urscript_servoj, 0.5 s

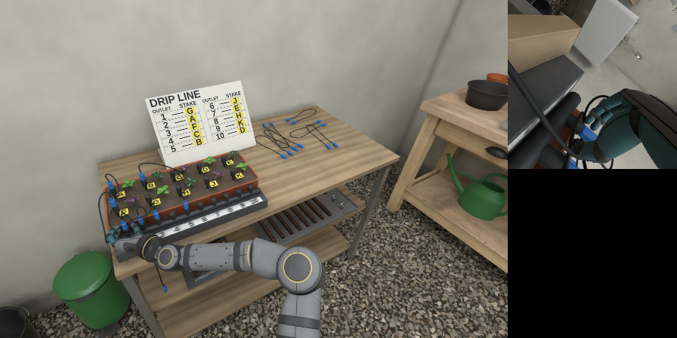R joints -137 -66 -102 105 -10 -20 -140, 632 204 924, 99 4 -14, -3 100 1, 27, tips 13 19 104, 18 58 105, 4 58 106. Torso joints 421. Base. Camera 31 66 1544, 71 -32 -63, -40 -91 0
servoj([-2.3848, -1.1600, -1.7814, 1.8371, -0.1825, -0.3460, -2.4450])
rq_move(171)
set_thumb([0.013, 0.019, 0.104])
set_index([0.018, 0.058, 0.105])
set_middle([0.004, 0.058, 0.106])
set_torso([0.421])
set_base([0.000, 0.000, 0.0000])

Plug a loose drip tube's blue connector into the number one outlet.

servoj([-2.3262, -1.1191, -1.7606, 1.9535, -0.1648, -0.4036, -2.4349])
rq_move(172)
set_thumb([0.013, 0.019, 0.105])
set_index([0.018, 0.059, 0.105])
set_middle([0.004, 0.059, 0.106])
